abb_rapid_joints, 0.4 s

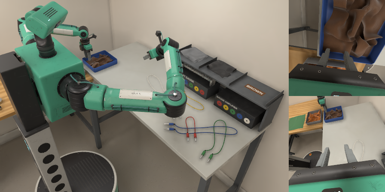R joints 88 48 -77 101 125 -63 -43, 582 -99 1136, -4 77 -63, 100 2 -3, 43. L joints 83 82 -97 111 85 -77 29, 471 485 899, 0 -2 -100, 0 -100 2, 41. Torso joints 642. Base. Camera -242 -1069 1891, 49 60 -64, 77 -63 0
T_ROB_R: MoveAbsJ [88.1,48.5,-77.3,101.2,124.8,-62.8,-42.8], vmax, fine, tool0;
T_ROB_R: g_MoveTo 43.2;
T_ROB_L: MoveAbsJ [83.1,82.5,-96.8,110.6,85.0,-76.9,28.6], vmax, fine, tool0;
T_ROB_L: g_MoveTo 41.3;
Set_torso [642.2];
Set_base [0.0,0.0,0.0];

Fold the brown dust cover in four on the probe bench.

T_ROB_L: MoveAbsJ [80.9,82.2,-97.7,109.9,83.1,-74.5,29.2], vmax, fine, tool0;
Set_base [0.0,0.1,0.0];
